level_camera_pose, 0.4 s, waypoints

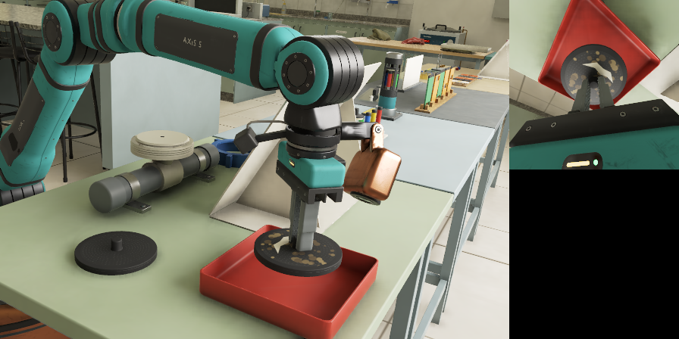R 85 306 617, 0 100 0, -31 0 95, 16. Camera 386, 2 33 94, 100 -7 0
R521576404500600500469500595016

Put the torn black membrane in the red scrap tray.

R521585404500600500469500595000
